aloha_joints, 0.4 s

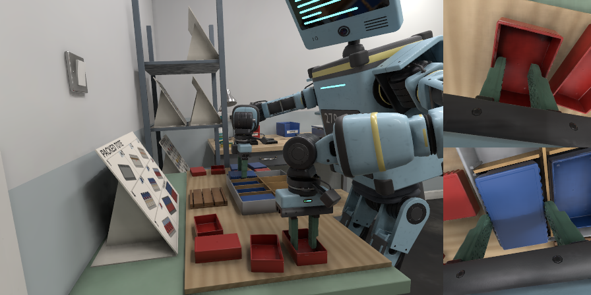R joints 89 28 -87 102 -107 91 -107, 446 -104 73, 5 -6 -100, -3 100 -6, 69. L joints 71 71 -73 110 -105 79 -52, 395 392 33, 0 0 -100, 100 -1 0, 30. Torso joints 490. Base. Camera 610 909 344, -8 -98 -16, -99 9 -5
[1.232, 1.247, -1.281, 1.927, -1.833, 1.384, -0.905, 0.27, 1.560, 0.482, -1.526, 1.787, -1.875, 1.593, -1.870, 0.63, 0.490, 0.000, 0.000, 0.000]

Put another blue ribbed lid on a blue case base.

[1.232, 1.247, -1.281, 1.926, -1.833, 1.384, -0.906, 0.27, 1.548, 0.494, -1.511, 1.771, -1.849, 1.571, -1.901, 0.55, 0.490, 0.000, 0.000, 0.000]
